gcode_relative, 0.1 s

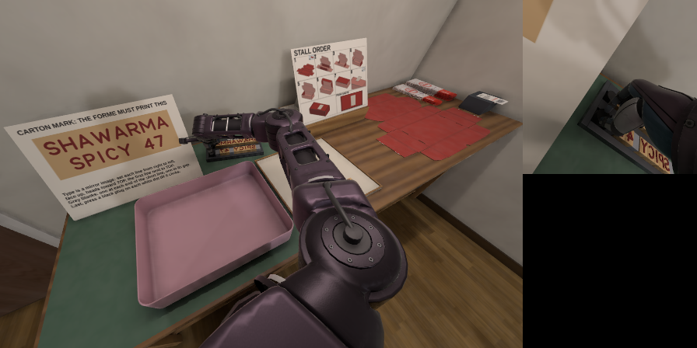R 622 -344 39, 1 0 -100, 79 -62 1, 3, tips 13 28 103, 14 50 104, 5 37 55, -8 33 49, -18 33 45. Base. Head -49 49. Camera 98 -60 523, 43 -50 -75, -76 -65 0

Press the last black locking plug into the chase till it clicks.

G91 G1 X0.3 Y-0.1 Z4.7 A0.0 B0.0 C0.0 S0.0
